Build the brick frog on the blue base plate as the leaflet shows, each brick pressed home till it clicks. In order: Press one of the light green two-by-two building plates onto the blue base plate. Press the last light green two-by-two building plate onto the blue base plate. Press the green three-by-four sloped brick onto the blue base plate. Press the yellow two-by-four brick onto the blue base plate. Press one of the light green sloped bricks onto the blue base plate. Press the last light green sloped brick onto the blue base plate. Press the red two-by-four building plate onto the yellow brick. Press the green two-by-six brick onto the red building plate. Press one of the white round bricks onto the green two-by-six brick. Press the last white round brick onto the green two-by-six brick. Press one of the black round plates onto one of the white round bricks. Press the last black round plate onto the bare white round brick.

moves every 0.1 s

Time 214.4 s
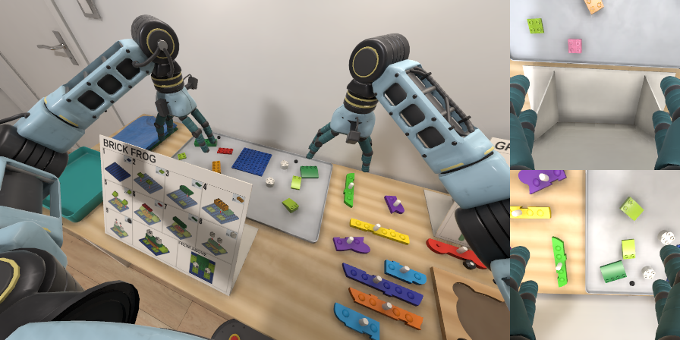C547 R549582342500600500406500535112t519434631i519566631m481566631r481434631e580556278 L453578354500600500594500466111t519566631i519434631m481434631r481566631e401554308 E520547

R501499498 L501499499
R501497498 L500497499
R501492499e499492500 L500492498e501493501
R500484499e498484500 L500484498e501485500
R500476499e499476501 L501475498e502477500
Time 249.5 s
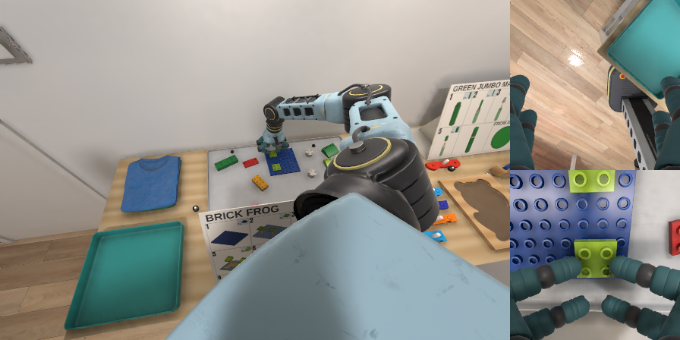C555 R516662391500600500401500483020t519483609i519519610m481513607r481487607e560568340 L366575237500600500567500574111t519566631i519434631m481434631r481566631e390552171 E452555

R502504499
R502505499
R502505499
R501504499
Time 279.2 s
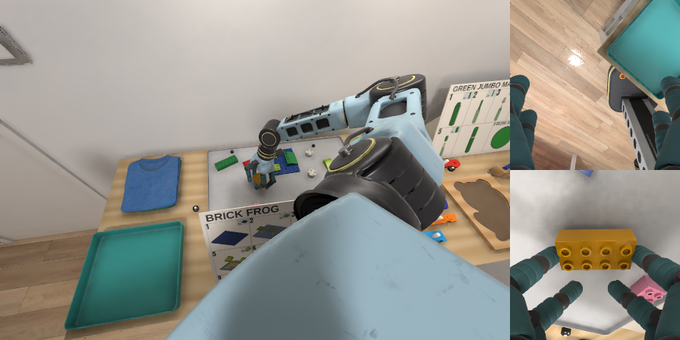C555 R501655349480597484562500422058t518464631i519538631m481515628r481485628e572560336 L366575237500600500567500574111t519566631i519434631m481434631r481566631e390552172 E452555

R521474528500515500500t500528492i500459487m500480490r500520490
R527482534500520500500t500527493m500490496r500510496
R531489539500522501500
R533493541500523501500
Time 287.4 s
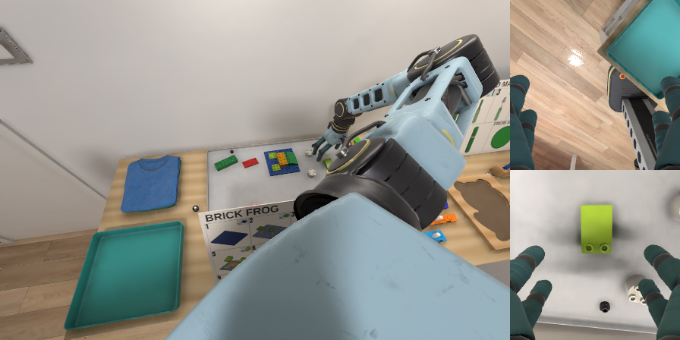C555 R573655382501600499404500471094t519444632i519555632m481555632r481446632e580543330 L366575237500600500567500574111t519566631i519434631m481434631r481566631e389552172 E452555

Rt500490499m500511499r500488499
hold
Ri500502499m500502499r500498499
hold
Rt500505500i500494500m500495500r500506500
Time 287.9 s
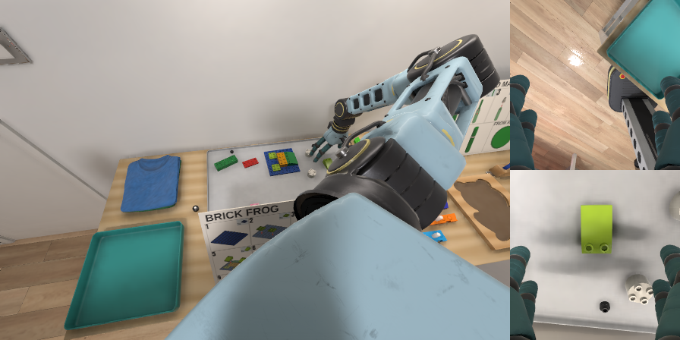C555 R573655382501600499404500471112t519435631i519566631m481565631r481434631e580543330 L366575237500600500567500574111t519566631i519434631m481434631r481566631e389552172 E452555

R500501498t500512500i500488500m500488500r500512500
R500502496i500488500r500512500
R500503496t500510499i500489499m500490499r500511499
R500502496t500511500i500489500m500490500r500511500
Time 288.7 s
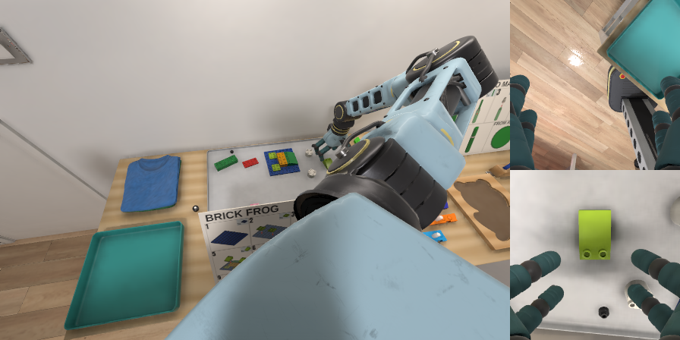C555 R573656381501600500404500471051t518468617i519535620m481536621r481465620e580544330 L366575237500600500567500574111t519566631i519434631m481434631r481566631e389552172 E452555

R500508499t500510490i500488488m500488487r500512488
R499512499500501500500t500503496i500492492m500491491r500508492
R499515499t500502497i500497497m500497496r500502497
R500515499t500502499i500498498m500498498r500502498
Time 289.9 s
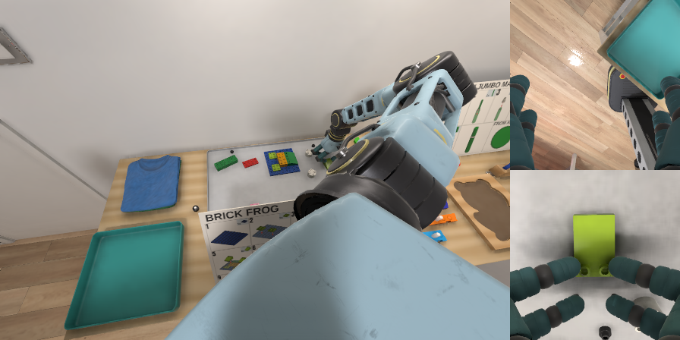C555 R573664381501600500404501471020t519482610i519518609m481516609r481484609e578550332 L366575237500600500567500574111t519566631i519434631m481434631r481566631e389552172 E452555

Rt500507495i500489492m500491493r500509493
Rt500508493i500487490m500490491r500510491
R500499499t500507494i500489492m500494495r500506495
R500497499t500509495i500488493m500497500r500503500
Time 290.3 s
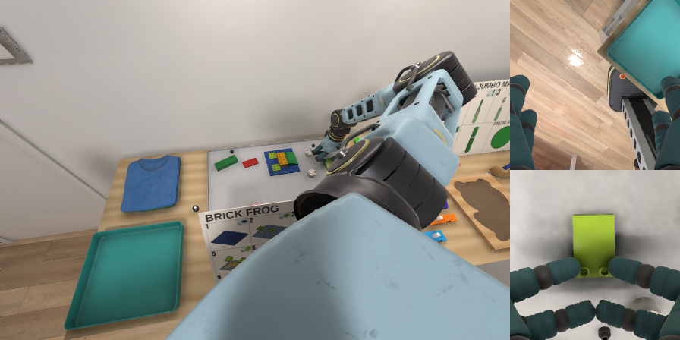C555 R573664381500600500404500471020t519482608i519518609m481508602r481492601e578550332 L366575237500600500567500574111t519566631i519434631m481434631r481566631e389552172 E452555

R500490499t500508496m500500503r500500503
R499483499500501500500i500489493
R495475497500507500500t500507497i500489493m500501502r500499502
R488471495500515501500t500506497i500490494m500502501r500498501
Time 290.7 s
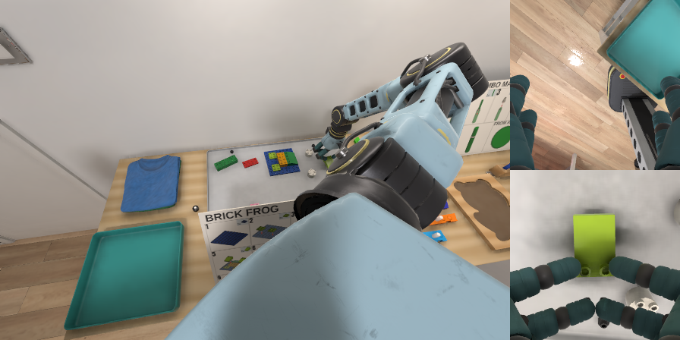C555 R572659381501600500403501475020t519482609i519518609m481508605r481492605e579547331 L366575237500600500567500574111t519566631i519434631m481434631r481566631e389552172 E452555

R482473493500528501500t500505498i500492495m500503502r500497502
R476479490500538500500t500504498i500493496m500504502r500496502
R473487489500545500500
R472492488500548500500
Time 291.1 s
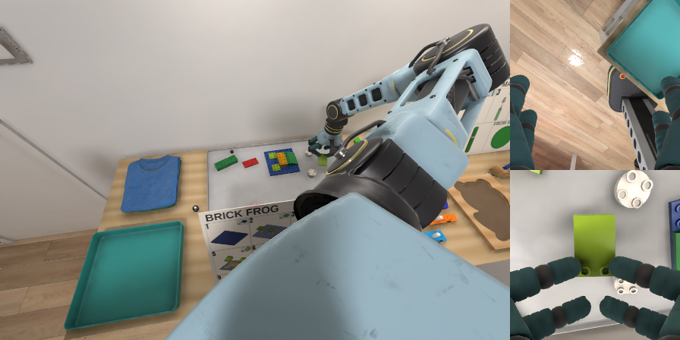C555 R565652378501600500401501516020t519482609i519518609m481512606r481488606e580540330 L366575237500600500567500574111t519566631i519434631m481434631r481566631e389552172 E452555

R471495487500550501500
R470495487500550501500
R470495487500550501500i500492495m500499499r500501499
R470496488500550500500
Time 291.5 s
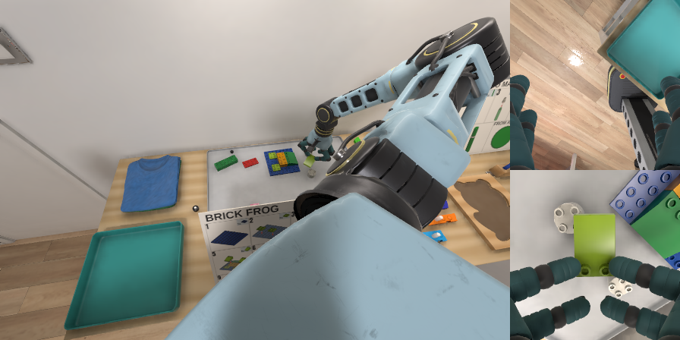C555 R555651375500600500425500566020t519482609i519518609m481512606r481488606e580538330 L366575237500600500567500574111t519566631i519434631m481434631r481566631e389552172 E452555

R471497488500550500500
R470498488500549500500
R470501488500543501500
R472504488500534501500
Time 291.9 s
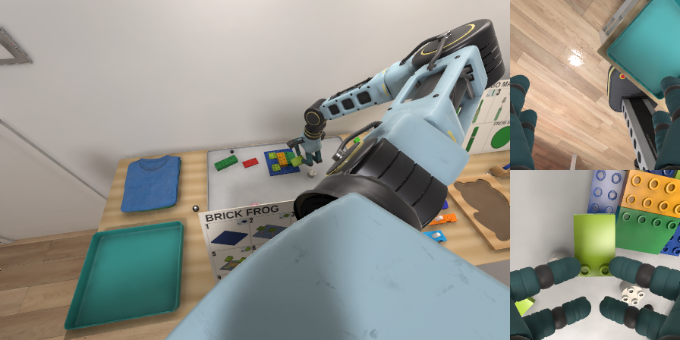C555 R546651371501600500468500595020t519482609i519518609m481511606r481489606e579539331 L366575237500600500567500574111t519566631i519434631m481434631r481566631e389552172 E452555

R480510492500522501500
R489514495
R496512498
hold
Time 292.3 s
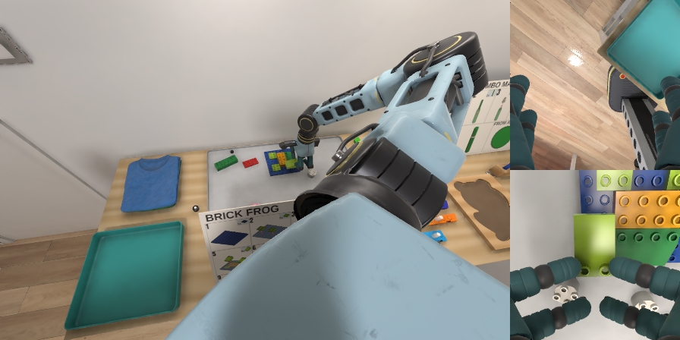C555 R542655370500600500482500598020t519482609i519518609m481511606r481489606e578543332 L366575237500600500567500574111t519566631i519434631m481434631r481566631e389552172 E452555

hold
hold
hold
R501503499501500500500
R501507499502500500500
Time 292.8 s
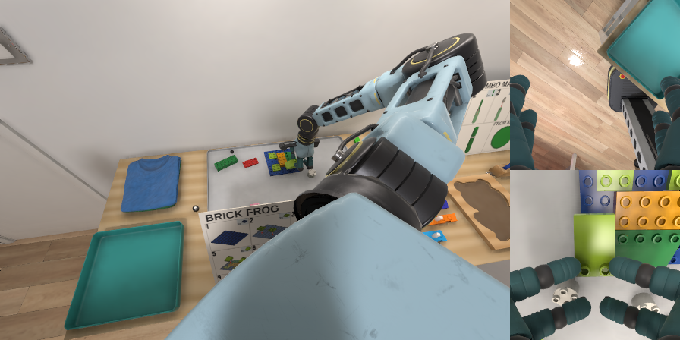C555 R542656370500600500482500598020t519482609i519518609m481511606r481489606e578544332 L366575237500600500567500574111t519566631i519434631m481434631r481566631e389552172 E452555

R501510498
R501511498
R501510499
R500509500
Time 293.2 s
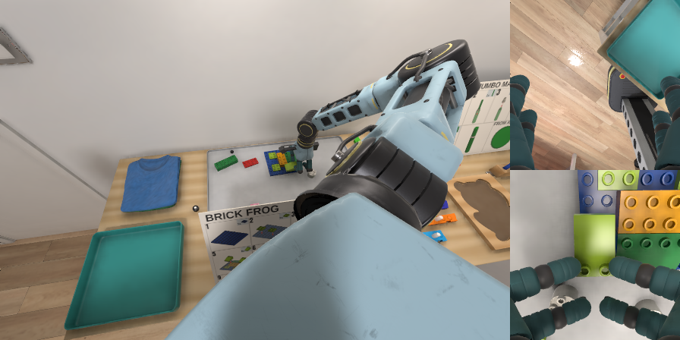C555 R542659370500600501482499598020t519482609i519518609m481511606r481489606e578546333 L366575237500600500567500574111t519566631i519434631m481434631r481566631e389552172 E452555

R500507501
R500506501
R500505500
R500504500
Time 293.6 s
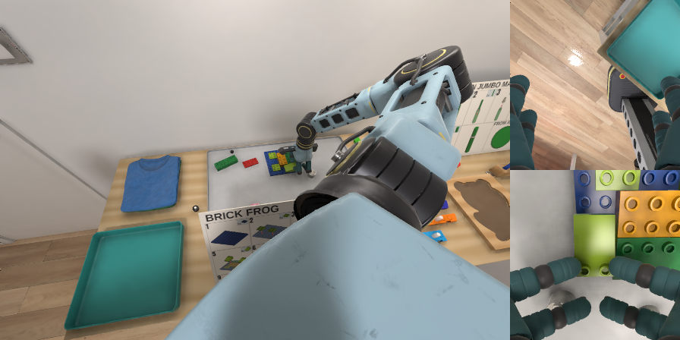C555 R542661370500600501482499598020t519482609i519518609m481511606r481489606e577548333 L366575237500600500567500574111t519566631i519434631m481434631r481566631e389552172 E452555

hold
hold
R500501499501500499500
hold
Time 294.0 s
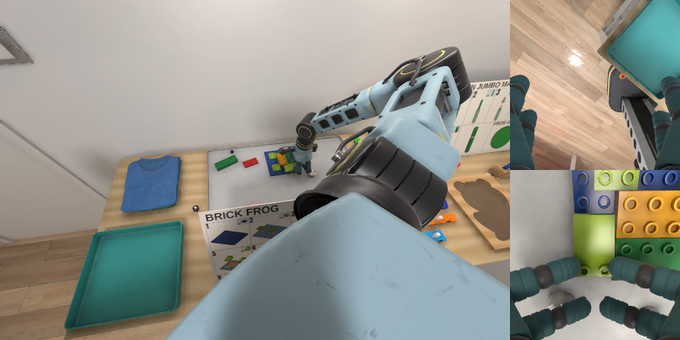C555 R542662370500600502482498598020t519482609i519518609m481511606r481489606e577549333 L366575237500600500567500574111t519566631i519434631m481434631r481566631e389552172 E452555

hold
R500501499500500500500t500505498i500491495m500499500
R500502499r500501500
R500504499
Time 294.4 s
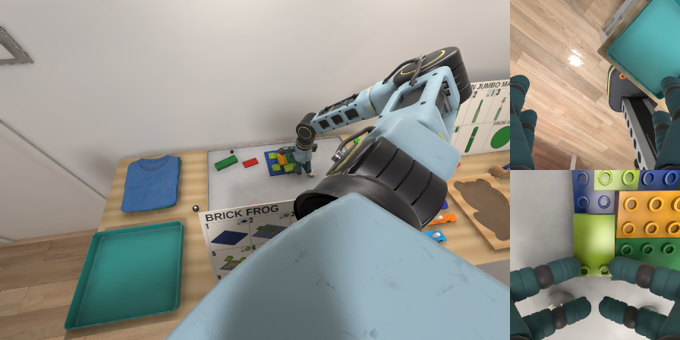C555 R542662370500600502482498598020t519482609i519518609m481511606r481489606e577549333 L366575237500600500567500574111t519566631i519434631m481434631r481566631e389552172 E452555

R501507500
R501508500
R501509500
hold
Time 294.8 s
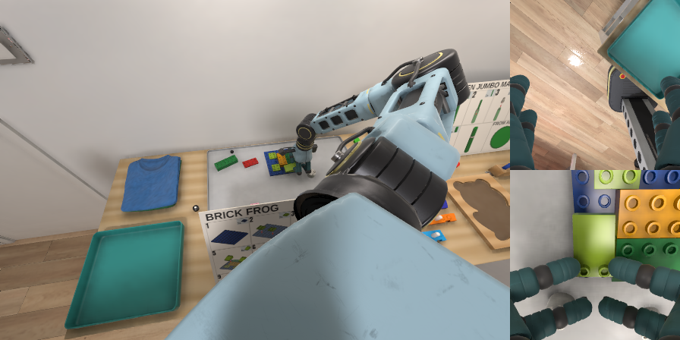C555 R542662371500600502482498598020t519482608i519518608m481510606r481490606e577550334 L366575237500600500567499574111t519566631i519434631m481434631r481566631e389552173 E452555

R500506500
R500503500t500506497m500499499
R500501500r500501499
R500499500
